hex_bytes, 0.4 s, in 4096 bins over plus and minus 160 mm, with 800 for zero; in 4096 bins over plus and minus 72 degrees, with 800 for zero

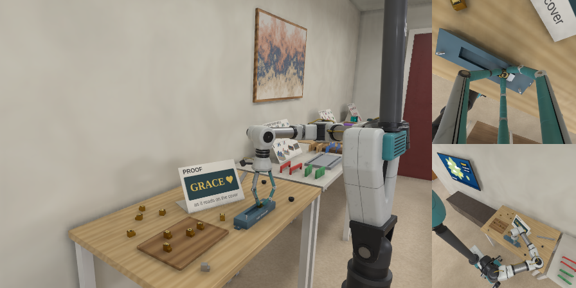R 191 499 1134, -2 100 -2, 64 3 77, 16, tips 0 -13 198, 14 5 199, -14 5 199. Base. Camera 544, 0 21 98, 100 0 0

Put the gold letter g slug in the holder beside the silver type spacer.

8067FD7EB800800800E718007E780487782681D79582481C800800800
